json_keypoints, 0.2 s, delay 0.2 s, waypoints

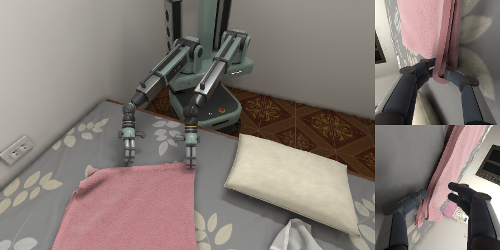R 533 -671 44, 84 -28 -47, 53 25 81, 40, tips 0 -29 145, 12 28 147, -12 28 146. L 665 -415 36, 74 -31 -60, -55 23 -80, 0, tips 0 11 146, 12 -6 147, -12 -7 147. Camera 1068 -612 775, -63 28 -73, 39 92 1
{"right": {"points": [432.2, -637.0, 100.3, 516.6, -678.3, 19.9, 548.8, -663.2, 68.6], "thumb": [0.0, -29.3, 145.2], "index": [11.5, 28.4, 147.1], "middle": [-11.5, 27.8, 146.2]}, "left": {"points": [576.5, -377.9, 108.1, 659.6, -412.8, 28.3, 670.6, -417.5, 44.3], "thumb": [0.0, 10.7, 146.1], "index": [11.5, -5.7, 146.9], "middle": [-11.5, -6.7, 147.2]}}

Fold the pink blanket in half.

{"right": {"points": [451.0, -634.3, 105.5, 527.1, -669.0, 14.2, 563.5, -662.4, 62.3], "thumb": [0.0, -29.9, 145.2], "index": [11.5, 28.2, 147.2], "middle": [-11.5, 27.6, 146.2]}, "left": {"points": [576.8, -377.3, 108.5, 659.8, -412.4, 28.6, 670.8, -417.1, 44.7], "thumb": [0.0, -19.8, 127.7], "index": [11.5, 17.6, 134.5], "middle": [-11.5, 17.6, 133.8]}}
